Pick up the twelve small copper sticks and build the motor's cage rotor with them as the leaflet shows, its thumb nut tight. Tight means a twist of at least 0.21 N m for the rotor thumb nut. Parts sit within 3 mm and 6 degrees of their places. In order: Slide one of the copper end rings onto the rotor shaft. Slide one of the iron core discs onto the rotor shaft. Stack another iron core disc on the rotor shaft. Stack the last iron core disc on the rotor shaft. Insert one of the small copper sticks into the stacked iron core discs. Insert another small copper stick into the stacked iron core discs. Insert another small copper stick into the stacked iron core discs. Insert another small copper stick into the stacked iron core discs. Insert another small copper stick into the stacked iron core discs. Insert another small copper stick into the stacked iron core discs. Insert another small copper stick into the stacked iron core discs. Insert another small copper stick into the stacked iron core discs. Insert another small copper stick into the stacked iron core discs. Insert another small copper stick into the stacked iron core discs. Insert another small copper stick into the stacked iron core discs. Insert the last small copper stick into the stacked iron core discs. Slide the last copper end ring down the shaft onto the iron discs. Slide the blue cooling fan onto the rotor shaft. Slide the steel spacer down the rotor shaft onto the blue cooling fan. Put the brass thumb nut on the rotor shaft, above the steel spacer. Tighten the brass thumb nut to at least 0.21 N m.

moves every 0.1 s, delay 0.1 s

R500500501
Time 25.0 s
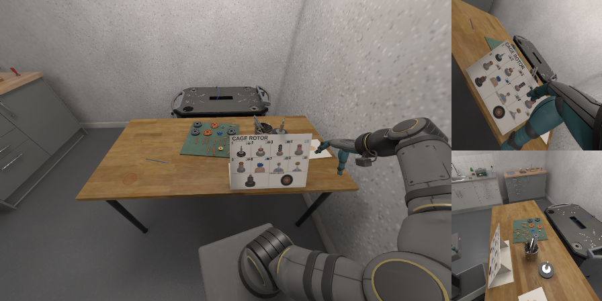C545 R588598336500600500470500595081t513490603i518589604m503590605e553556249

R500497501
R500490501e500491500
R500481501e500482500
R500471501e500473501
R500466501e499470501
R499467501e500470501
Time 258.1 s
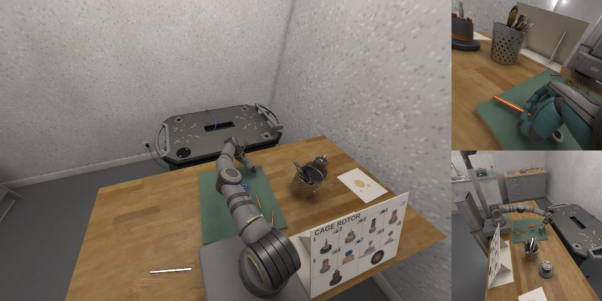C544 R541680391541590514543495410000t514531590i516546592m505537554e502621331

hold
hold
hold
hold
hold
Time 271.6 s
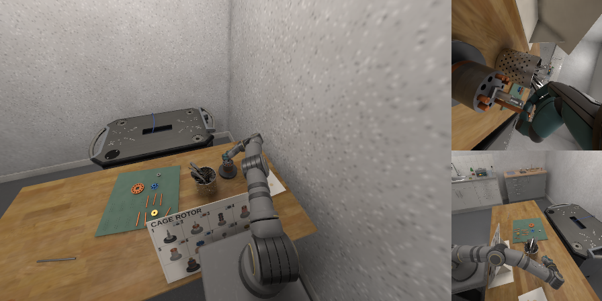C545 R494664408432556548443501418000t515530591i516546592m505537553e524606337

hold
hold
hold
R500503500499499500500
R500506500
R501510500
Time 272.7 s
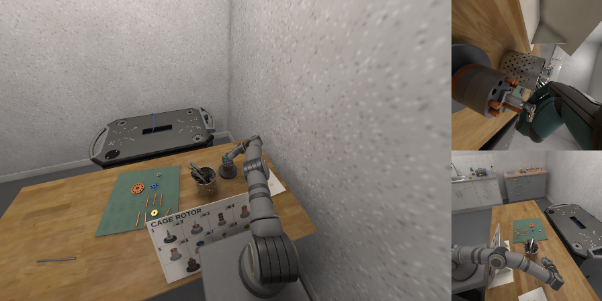C545 R494669408431556546444500417000t515530591i516546592m505537553e525611338

hold
Rt500504498i500497498
Rt500501499i500499499
Rt500499500i500501500
Rt500498500i500501500
Rt500497500i500502500
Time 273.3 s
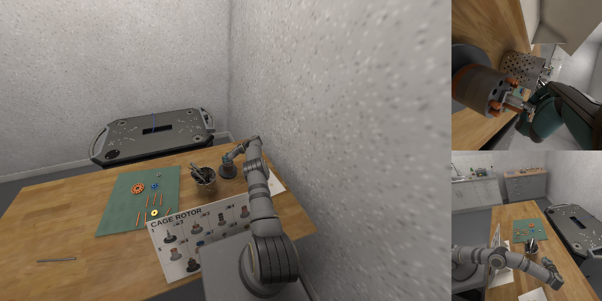C545 R494669408431556546444500417000t515529590i516547592m505537553e525611338

Rt500496500i500505500m500500501
Rt500496500i499507500m500499505
Rm500500505
Ri499503500m500500505
Rm500500505
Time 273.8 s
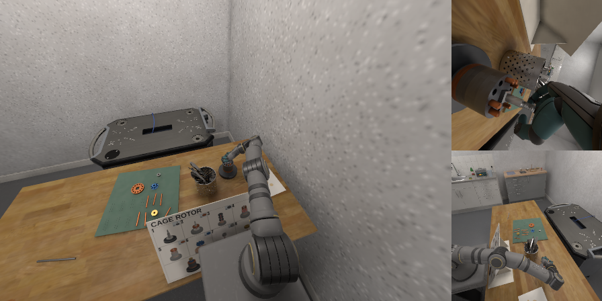C545 R494669408431556546444500417008t514525590i515554592m505537558e525611338

R501498500
R501491500m500500503
R501483500
R500475500m500500501
R500473500
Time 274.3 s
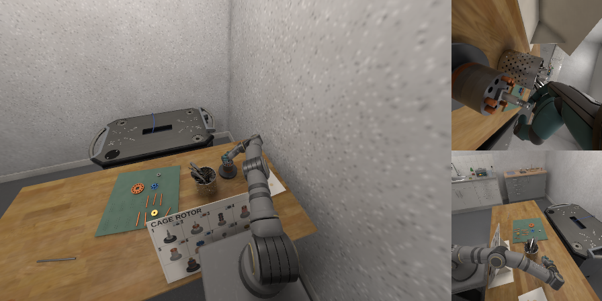C545 R498666406431556546444500417008t514525590i515554592m505537562e529609336

R500478500
hold
R500494500
hold
hold
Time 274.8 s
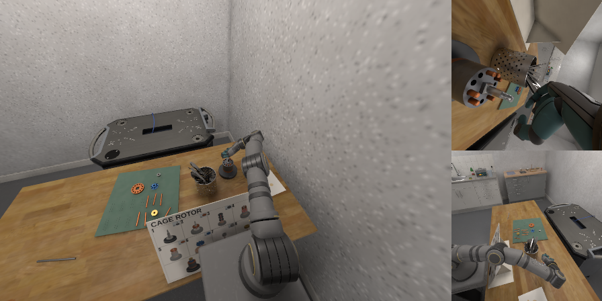C545 R494659408431556546444500417008t514525590i515554592m505537562e524604337

hold
R495490495499501500500t500502500i500498500
R489480489498502499500t500502499i500498499
R481466482497504498500t500502500i500498500
R475458477496504497500i500498499
R476458477496504497500t501503499i501497499m500500498
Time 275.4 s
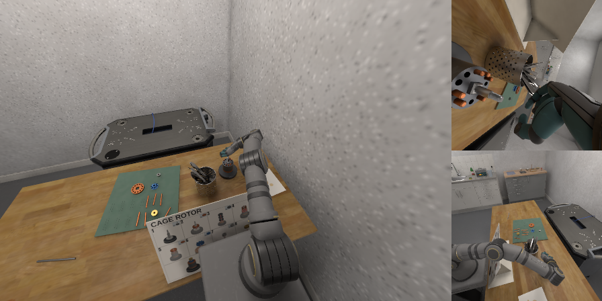C545 R494654403433558547442499419006t514526590i515552591m505537562e522593332

R479464480497503498500t500499500i500499500m500500501
R487477487t500501499i500498499m500500499
R493487493t500499501i500501501m500500501
R497495497499500500500i500501501
hold
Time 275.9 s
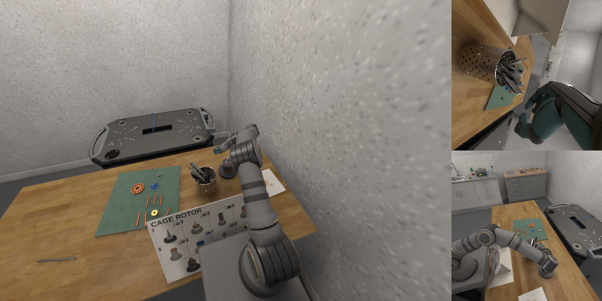C545 R484643399436561548439498421004t515527590i515551591m505536561e513582329

hold
hold
B500501500
B500508500
B500522500
B501539500
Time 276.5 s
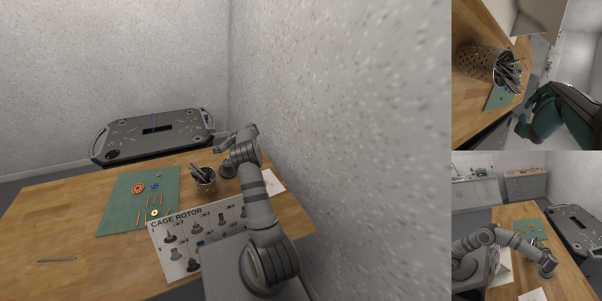C545 R483643398436561547439497421005t515527591i515552592m505536562e510582328

B501552500
B502559500
B501560500
B501555500
B501546500
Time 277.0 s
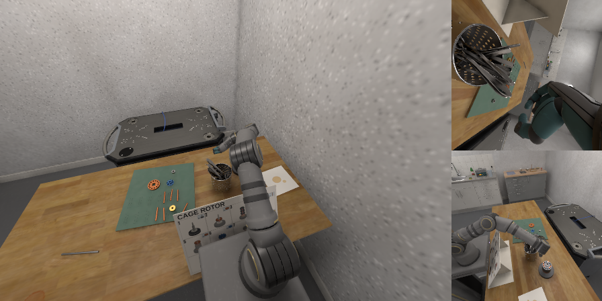C545 R482643394436561547440498420005t515527591i515552592m505536562e509582324

B501532500
B500516500
hold
hold
hold
